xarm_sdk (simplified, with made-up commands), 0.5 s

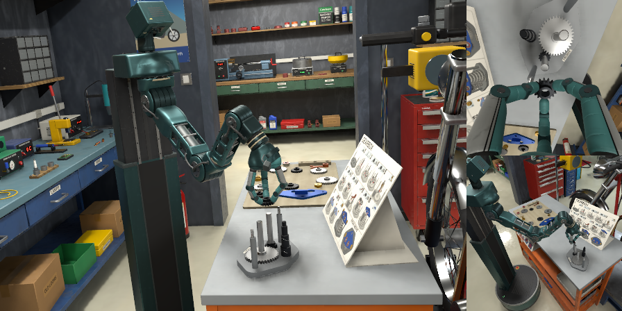R 621 65 160, 0 0 -100, -88 -48 0, 29, tips 0 -19 150, 21 12 151, -21 12 152. Base. Camera 1751 -726 633, -83 51 -24, 54 84 -9
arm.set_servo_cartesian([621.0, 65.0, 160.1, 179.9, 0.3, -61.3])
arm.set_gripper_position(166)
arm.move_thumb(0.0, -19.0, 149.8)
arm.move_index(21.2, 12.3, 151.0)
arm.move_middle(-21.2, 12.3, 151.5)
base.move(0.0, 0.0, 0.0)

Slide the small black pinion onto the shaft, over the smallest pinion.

arm.set_servo_cartesian([642.7, 52.8, 158.3, 180.1, 0.1, -61.1])
arm.set_gripper_position(78)
arm.move_thumb(0.0, -2.5, 140.8)
arm.move_index(-3.1, -1.9, 136.5)
arm.move_middle(6.0, -3.4, 134.2)
